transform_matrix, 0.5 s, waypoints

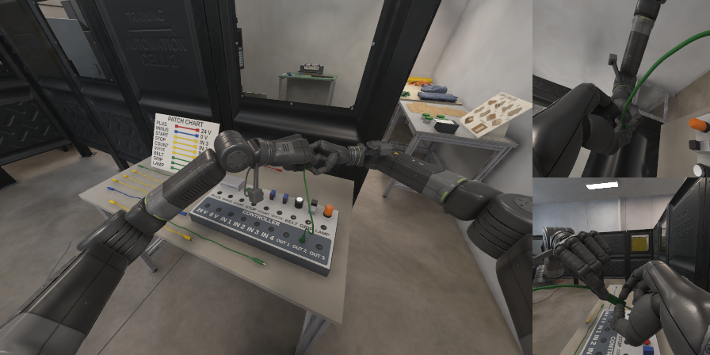R 550 -116 1079, -35 79 -51, 52 62 59, 2, tips 18 34 107, 19 56 108, 7 45 62, -10 43 56, -22 42 51. L 524 -111 1100, 54 -44 -72, 7 87 -48, 2, tips 16 -35 123, 16 -60 124, 6 -44 72, -10 -40 64, -21 -39 58. Base. Head 0 34. Camera 108 -1 1381, 79 0 -61, 0 -100 0
right matrix: -0.777 0.521 -0.354 0.550 0.056 0.617 0.785 -0.116 0.627 0.590 -0.508 1.079; gripper: 0.002; thumb: 0.018 0.034 0.107; index: 0.019 0.056 0.108; middle: 0.007 0.045 0.062; ring: -0.010 0.043 0.056; little: -0.022 0.042 0.051
left matrix: -0.838 0.072 0.541 0.524 -0.209 0.874 -0.439 -0.111 -0.504 -0.481 -0.717 1.100; gripper: 0.002; thumb: 0.016 -0.035 0.123; index: 0.016 -0.060 0.124; middle: 0.006 -0.044 0.072; ring: -0.010 -0.040 0.064; little: -0.021 -0.039 0.058
base: 0.000 0.000 0.000
head: -0.001 0.601

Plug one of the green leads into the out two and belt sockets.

right matrix: -0.777 0.521 -0.354 0.550 0.055 0.617 0.785 -0.117 0.627 0.590 -0.508 1.079; gripper: 0.000; thumb: 0.019 0.041 0.103; index: 0.020 0.049 0.104
left matrix: -0.838 0.072 0.542 0.524 -0.209 0.874 -0.439 -0.111 -0.505 -0.481 -0.717 1.100; gripper: 0.000; thumb: 0.016 -0.044 0.122; index: 0.017 -0.053 0.123; middle: 0.006 -0.043 0.070; ring: -0.010 -0.040 0.062; little: -0.021 -0.039 0.057
head: -0.003 0.601
